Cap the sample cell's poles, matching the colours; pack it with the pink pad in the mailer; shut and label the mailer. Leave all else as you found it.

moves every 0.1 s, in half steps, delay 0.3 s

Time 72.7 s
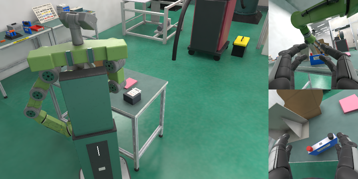C535 R383747659525556579574541447126t519426647i518574646m482574646r482426646e434719570 L377757583512456589598521497036t518526647i518474647m482474647r482526647e322726523

L495500503498492500500
L490504506496486499500
L483508510494480499500
L476512515493472496500
L469514517491464496500
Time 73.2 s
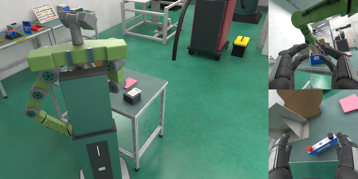C535 R383748659525556579574541447126t519426647i518574646m482574646r482426646e434719570 L376758584510457590598521499036t518526647i518474647m482474647r482526647e322726522

L461516517489458493500
L453520515488454491500
L447524515486448490500
L439526513483444487500
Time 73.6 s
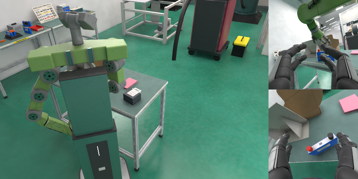C535 R383748659526556579574541447126t519426647i518574646m482574646r482426646e434719570 L370760587491461592597519517036t518526647i518474647m482474647r482526647e326728516

L434530508481440485500
L431532503482436481500
L428534498483434479500
L427536494482432475500
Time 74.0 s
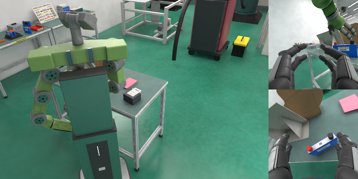C535 R383748659526556579574541447126t519426647i518574646m482574646r482426646e434719570 L358765590456472585586516549036t518526647i518474647m482474647r482526647e336731509

L427538488482430473500
L428538484483430469500
L431536479486432466500
L434534477491434463500
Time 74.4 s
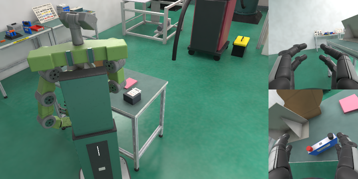C535 R383748659525556579574541447126t519426647i518574646m482574646r482426646e434719570 L341773589419491558557513581036t518526647i518474647m482474647r482526647e350735506

L436532476495436462500
L438530476497438462500
L440526477500442461500
L442520477505446462500e517496556
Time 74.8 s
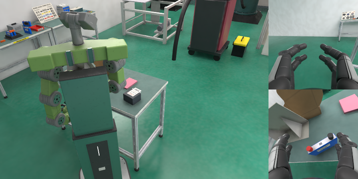C535 R384748659525556579574541447126t519426647i518574646m482574646r482426646e434719570 L326782584402516513515513598036t518526647i518474647m482474647r482526647e363738511

Re500506500 L444514478509448465500e507494555
L443510480513452466500
L443508480514456468500
L443502480517462473500
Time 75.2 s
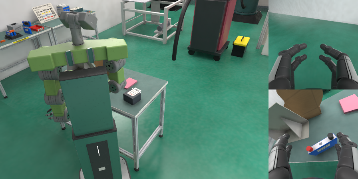C535 R384748659525556579574541447126t519426647i518574646m482574646r482426646e434718570 L313789578413542473477514596036t518526647i518474647m482474647r482526647e369738521

L445498480516466477500
L447494480518468480500
L452492480517472482500
L457490481516478485500
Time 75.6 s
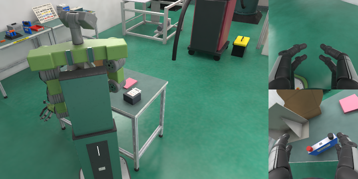C535 R383748659525556579574541447126t519426647i518574646m482574646r482426646e434720570 L301791573437563454451514586036t518526647i518474647m482474647r482526647e367738531

L461490482515480491500
L467490483512484493500
L475490485510488494500
L484492490507492496500
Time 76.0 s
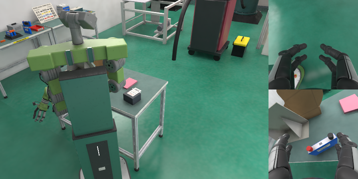C535 R383748659525556579574541447126t519426647i518574646m482574646r482426646e434720570 L291791569457576452436511576036t518526647i518474647m482474647r482526647e362736537

L492496492
L497496495502498500500
hold
hold
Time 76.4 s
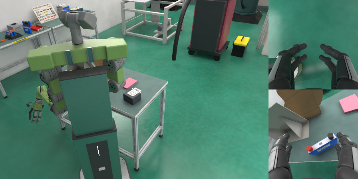C535 R383748659525556579574541447126t519426647i518574646m482574646r482426646e434720570 L285789566465582454429509570036t518526647i518474647m482474647r482526647e359736538

hold
R503510495505492489500
R506522491512484478500
R509532488517476465500
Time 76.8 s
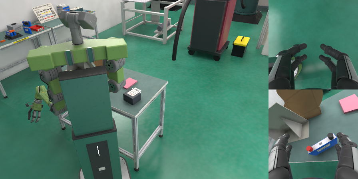C535 R383748659526556579574541447126t519426647i518574646m482574646r482426646e434720570 L285789566466582455429509570036t518526647i518474647m482474647r482526647e359736538

R509534488519472457500
R509536490520472452500
R508534494522474452500
R507530496518480461500
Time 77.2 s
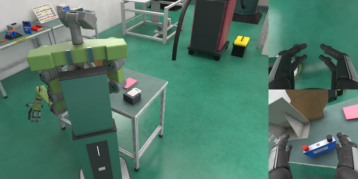C535 R384752658525544586587530460126t519426647i518574646m482574646r482426646e436722567 L285789566466582455429509570036t518526647i518474647m482474647r482526647e359736538

R505524495513488472500
R505514497508494485500
R502504499
hold
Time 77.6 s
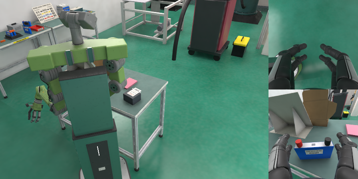C535 R385759657521525595597505477126t519426647i518574646m482574646r482426646e440726564 L285789566465582455429509570036t518526647i518474647m482474647r482526647e359736538

hold
Rt500498499i500502500m500502500r500498500
Rt500491495i500509496m500509496r500491496
Rt500482488i500519490m500519490r500481490
Rt500477483i500524485m500524485r500476485
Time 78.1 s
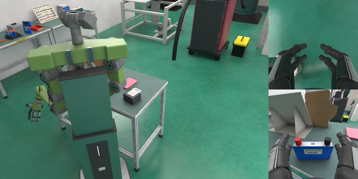C535 R385760656520522595598501479126t519426647i518574646m482574646r482426646e440727564 L285789566465582455429509570036t518526647i518474647m482474647r482526647e359736538

Rt500481485i500520486m500520486r500480486
Rt500490491
Ri500505495
Rt500500499
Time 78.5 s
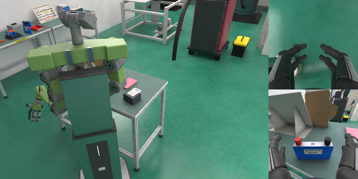C535 R385760657520522595598501479126t519405633i518595635m482595635r482405635e440727564 L285789566466582455429509570036t518526647i518474647m482474647r482526647e359736538

hold
R503508505t500505504i500495503m500494503r500506503
R502524517500502500500t500507505i500490508m500490508r500510508
R502540523500504500500t500502501i500498501m500499500r500501500
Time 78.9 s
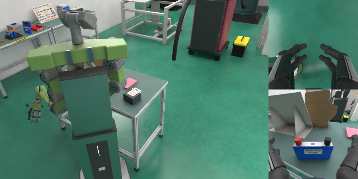C535 R385760657520522595598501479126t519399627i518602629m482602629r482398629e440727564 L285789566466582455429509570036t518526647i518474647m482474647r482526647e359736538

R500548523500504500500t500503502i500494503m500494503r500505503
R500550515t500512507i500480510m500480510r500520510
R502548507t500501501i500498501m500498501r500502501
R504546499t500497498i500507496m500506496r500494496
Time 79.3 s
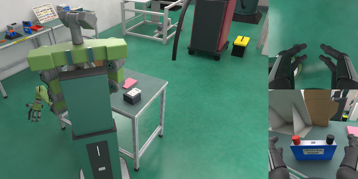C535 R385766660522522595597501477126t519404630i518596633m482596633r482403633e436727566 L285789566465582455429509570036t518526647i518474647m482474647r482526647e359736538

R505542497500500500500t500493496
R503530497m500506496
R500514498
hold
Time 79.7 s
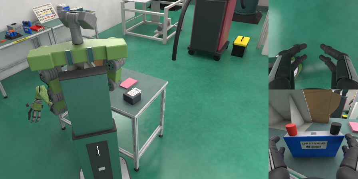C535 R385777662523522595597501476126t519406632i518593635m482593635r482407635e431726570 L285789566465582455429509570036t518526647i518474647m482474647r482526647e359736538

hold
hold
Rt500506505i500495502m500494504r500506503
Rt500511509i500489507m500488508r500511507
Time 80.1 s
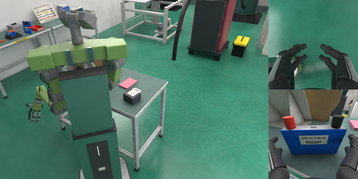C535 R385780662523522595597501476126t519404631i518597633m482596632r482404632e428725571 L284789566466582455429509570036t518526647i518474647m482474647r482526647e359736538

Rt500512509i500489507m500488508r500512508
Rt500512508i500489507m500490506r500511508
Rt500511507i500488508m500489507r500512508
Rt500509505i500492505m500489506r500512506
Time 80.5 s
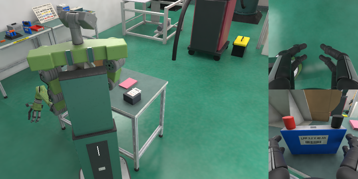C535 R385780662523522595597501476126t519412638i518590637m482589637r482411637e428725571 L285789566465582455429509570036t518526647i518474647m482474647r482526647e359736538

Rt500496497i500501499m500501499r500503501
Rt500511504i500478508m500480507r500521507
Rt500527507i500454510m500456509r500544508
Rt500540508i500436508m500437507r500566505
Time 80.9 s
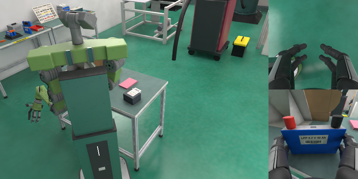C535 R385780661523522595597501476126t519420643i518585641m482582642r482420644e428725571 L285789566466582455429509570036t518526647i518474647m482474647r482526647e359736538

Rt500538507i500438507m500438506r500565504
Rm500438506r500565504
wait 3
R504474501 L501496502t500505500i500494500m500495500r500506500
R506450500500500502500 L501492504502500499500t500511500i500489500m500489500r500511500
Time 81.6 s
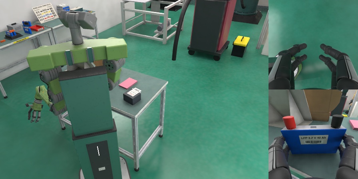C535 R385780661523522595597501476126t519422643i518581642m482580642r482422644e428725571 L285789566466582455429509570036t518526647i518474647m482474647r482526647e359736538

R512424503499502512500 L500486506505498497500t500515500i500484500m500484500r500516500
R523412500496508526500 L500484506507498498500t500517500i500482500m500482500r500518500
R542412504492514541500 L498482508507498498500t500517500i500481500m500481500r500518500
R560420509486520554500 L498482510509498496500t500517500i500481500m500482500r500518500
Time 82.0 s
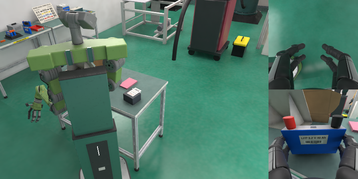C535 R385774662523524594597502476126t518422643i518581642m482580643r482422644e432726570 L284789567466583455429509570050t518534647i518467647m482467647r482533647e358735539

R569432513485528558500 L497480512512498495500t500518499i500482499m500482499r500518499
R569438513486534556500 L499476514512496493500t500519499i500482499m500482499r500519499
R567448513486538554500 L497476514512496493500t500513500i500484499m500484499r500516499
R565454512487540552500 L495476513515496491500t500507501
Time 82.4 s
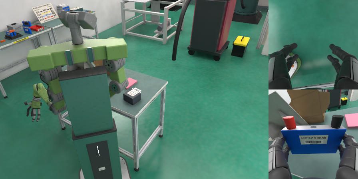C535 R395758663523539589589530464126t518422643i518581642m482580642r482423644e444726565 L284785569469586460428506569095t518556647i518444647m482445647r482555647e357735540

R561460511489542551500 L495476511517496492500t500505500i500496500r500504500
R556466508489544551500 L497476512517494492500t500502500
R553474503490548549500 L499478512515494489500
R551476501490548547500 L499476512515496489500
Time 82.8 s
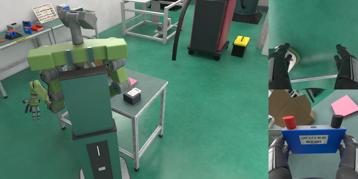C535 R410749666526558577559554440126t518423644i518581642m482580642r482423644e449724565 L283781573475591468426504567126t518572647i518426646m482426646r482573646e354733541

R546480499493548546500 L497476512515496489500
R542484498493550546500 L495478511515494491500
R536488497491550543500 L497478512515494491500
R532490496491550543500 L497476514517496490500
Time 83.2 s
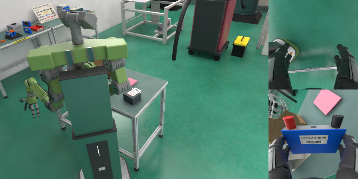C535 R421745667525573563513562423126t518423644i518581641m482581642r482423644e451721568 L282776576483596477424502565126t518574647i518426647m482426646r482574646e351731542

R531494491489552543500 L497476514515496489500
R530496489489552543500m500436506 L497478512513494491500
R528498488488550540500 L497478512512496493500
R528500488488552540500 L498478510512498493500
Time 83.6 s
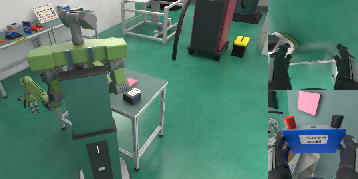C535 R428745666520584550465554423126t518423644i518581642m482580642r482423644e452717571 L281772580490599488422500562126t518574647i518426647m482426646r482574646e348729543

R528502488486552540500 L498478510510496494500
R528500488484552537500 L498480508507496496500
R530498487483550535500 L498484508505498495500
R534496488484548531500 L499488506505500495500
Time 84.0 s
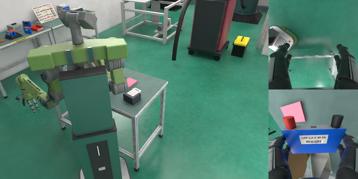C535 R433746664509593536425531441126t519423644i518581642m482580643r482423644e455714574 L281767583496600496420499560126t518574647i518426647m482426646r482574646e345726544

R539490491488536524500 L499490504
R541486494492522515500 L500492502502498499500
R526488494494510507500
R510492494 L500496498
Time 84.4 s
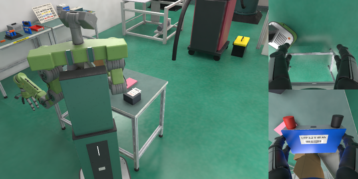C535 R439747661497597524405504470126t519423644i518581642m482580643r482423644e458710575 L280765585499600500419500559126t518574647i518426647m482426646r482574646e342724545

R500492498500500500500
L500498498
hold
hold
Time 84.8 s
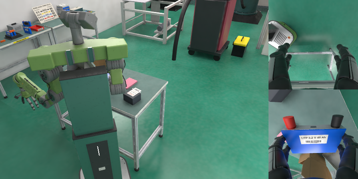C535 R443746660493598520403498477126t519422644i518581642m482580643r482423644e460708576 L280764585500600500419500558126t518574647i518426647m482426646r482574646e341724545

hold
L501496496
hold
hold
hold
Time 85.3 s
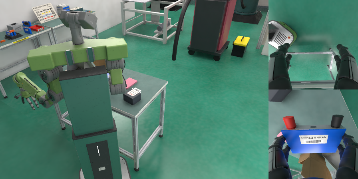C535 R443746661494598521403499477126t519422644i518581642m482580643r482423644e460708576 L280764585500600500419500558126t518574647i518426647m482426646r482574646e342723545

B499500501
B495498504
B490496509
B484495515
B479493520
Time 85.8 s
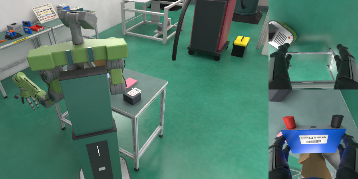C535 R443746661494598521403499476126t519422644i518581642m482580643r482423644e460708576 L280764585500600500419500558126t518574647i518426647m482426646r482574646e341723545

B474491524
B469489529
B464487534
B459485538
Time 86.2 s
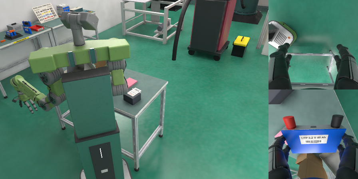C535 R441746655493598520404499472126t519422644i518581642m482580643r482423644e461708572 L281764572500600500416500554126t518574647i518426647m482426646r482574646e344723536

B455483542
B451482546
R505492495 B447480550
B444479553
